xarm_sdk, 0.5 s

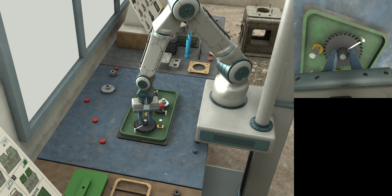R 400 137 40, 0 0 -100, 92 39 0, 29. Base. Camera 121 1267 1039, 19 -78 -60, -97 -24 1
arm.set_servo_cartesian([400.3, 136.6, 39.6, 179.9, 0.0, 112.9])
arm.set_gripper_position(222)
base.move(0.0, 0.0, 0.0)

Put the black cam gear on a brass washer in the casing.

arm.set_servo_cartesian([400.4, 136.4, 37.2, 179.8, 0.0, 112.9])
arm.set_gripper_position(314)
